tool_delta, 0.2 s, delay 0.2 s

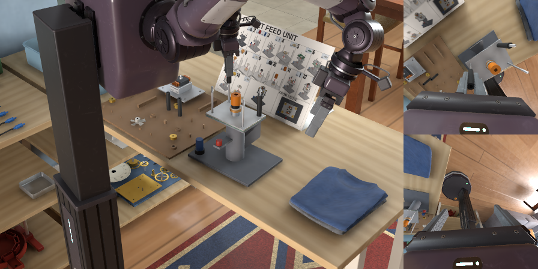R 233 705 1122, -40 92 -5, -24 -16 -96, 110. L 71 868 1672, 4 100 1, 14 0 -99, 13. Base. Camera 1914, -1 55 84, 100 1 0

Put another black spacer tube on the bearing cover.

R500500500500500500500 L497499552501499500495 B500500500
